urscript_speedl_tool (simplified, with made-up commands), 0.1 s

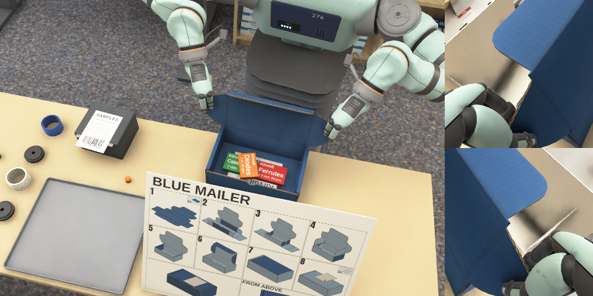R -20 790 632, 14 99 -5, 11 -6 -99, 0, tips 13 30 105, 17 42 105, 3 41 104. L 261 787 552, -14 99 4, 62 5 78, 0, tips 13 -31 104, 18 -43 106, 3 -42 104. Base. Camera 1717, 1 84 54, 100 -2 0

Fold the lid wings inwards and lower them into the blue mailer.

right: speedl(in_tool([-0.002, 0.026, 0.005, -0.03, 0.06, -0.46]), a=5)
right: rq_move(255)
right: set_thumb([0.000, 0.000, 0.000])
right: set_index([0.000, 0.000, 0.000])
right: set_middle([0.000, 0.000, 0.000])
left: speedl(in_tool([-0.004, -0.028, 0.003, 0.05, 0.02, 0.47]), a=5)
left: rq_move(255)
left: set_thumb([0.000, 0.000, 0.000])
left: set_index([0.000, 0.000, 0.000])
left: set_middle([0.000, 0.000, 0.000])
set_base([0.000, 0.000, 0.00])
